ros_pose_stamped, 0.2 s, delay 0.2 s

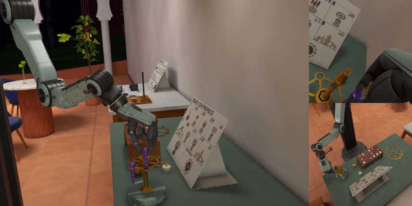R 527 -488 218, 2 -1 -100, 97 -26 3, 8, tips 20 37 149, 21 74 150, 8 53 78, -14 51 69. Camera 400 -1418 594, 17 96 -23, 98 -19 -5
pose: {position: {x: 0.5275, y: -0.4878, z: 0.2182}, orientation: {x: 0.794, y: 0.608, z: 0.008, w: 0.010}}
gripper: {position: 0.0078}
thumb: {thumb_x: 0.0200, thumb_y: 0.0367, thumb_z: 0.1488}
index: {index_x: 0.0210, index_y: 0.0737, index_z: 0.1503}
middle: {middle_x: 0.0084, middle_y: 0.0535, middle_z: 0.0778}
ring: {ring_x: -0.0136, ring_y: 0.0507, ring_z: 0.0694}

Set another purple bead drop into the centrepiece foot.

pose: {position: {x: 0.5271, y: -0.4892, z: 0.1855}, orientation: {x: 0.794, y: 0.608, z: 0.007, w: 0.011}}
gripper: {position: 0.0000}
thumb: {thumb_x: 0.0210, thumb_y: 0.0436, thumb_z: 0.1473}
index: {index_x: 0.0213, index_y: 0.0676, index_z: 0.1486}
middle: {middle_x: 0.0083, middle_y: 0.0535, middle_z: 0.0779}
ring: {ring_x: -0.0136, ring_y: 0.0507, ring_z: 0.0693}
